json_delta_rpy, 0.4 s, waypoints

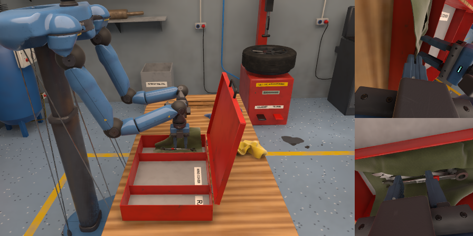R 500 -86 63, 0 7 -100, -100 -1 0, 42. L 510 19 112, 0 -75 -66, 0 -66 75, 2. Base. Camera 547 -1281 834, -4 89 -45, 100 3 -4

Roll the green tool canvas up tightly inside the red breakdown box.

{"right": {"position": {"x": -7.7, "y": -6.0, "z": 11.0}, "rotation": {"roll": 2.0, "pitch": -0.9, "yaw": 1.5}, "grip": 0.54}, "left": {"position": {"x": -2.8, "y": -15.5, "z": 18.1}, "rotation": {"roll": 12.2, "pitch": -0.1, "yaw": -0.2}}, "base": {"forward": 0.0, "left": -0.1, "turn_left": 0.0}}
